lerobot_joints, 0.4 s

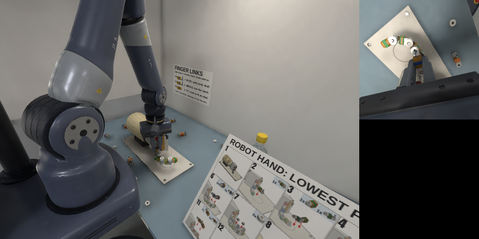R joints -17 36 124 0 20 124, 328 82 96, 0 0 -100, -95 31 0, 16. Torso joints 577. Base. Camera 37 -369 500, 60 66 -46, 75 -66 3
{"j1.pos": -16.8, "j2.pos": 35.9, "j3.pos": 123.5, "j4.pos": 0.3, "j5.pos": 20.5, "j6.pos": 124.4, "grip.pos": 14, "t1.pos": 577.0, "forward.pos": 0.0, "left.pos": 0.0, "turn_left.pos": 0.0}

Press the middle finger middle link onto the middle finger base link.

{"j1.pos": -16.8, "j2.pos": 35.9, "j3.pos": 123.5, "j4.pos": 0.2, "j5.pos": 20.5, "j6.pos": 124.5, "grip.pos": 24, "t1.pos": 577.0, "forward.pos": 0.1, "left.pos": 0.1, "turn_left.pos": 0.0}
